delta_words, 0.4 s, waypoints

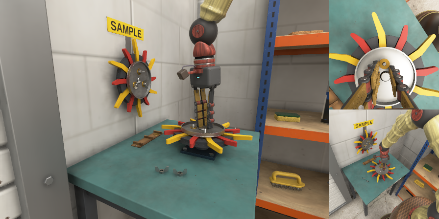R 138 162 568, 9 99 5, 48 0 -88, 21. Base. Camera 260, 0 21 98, 100 0 0

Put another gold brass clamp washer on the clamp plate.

R right 1 tipaway 0 close 1 B500500500
